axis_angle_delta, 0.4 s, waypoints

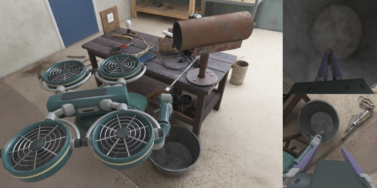R 348 2 533, 0 0 -100, 0 -100 0, 80. L 342 94 133, 19 -5 -98, 96 -17 20, 9. Camera 198 -719 1421, 3 77 -64, 99 -10 -8

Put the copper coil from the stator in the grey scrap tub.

right position: 0.1 0.0 -0.1
left position: 0.1 0.0 0.1; rotation: -0.33 -0.84 -0.44 0.1; gripper: 4.9
